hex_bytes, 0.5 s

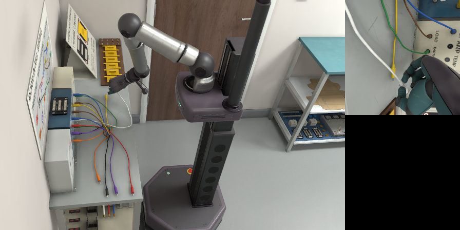R -186 1238 1487, -34 72 60, -76 17 -63, 2, tips 17 35 106, 19 58 107, 7 45 63, -10 43 56, -22 42 51. Base. Camera 1295, 7 68 73, 99 -11 0

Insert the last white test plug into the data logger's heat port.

6459FD76965F6F03D5FFF8078247F68047E47F3800800800800800800800800800800800800
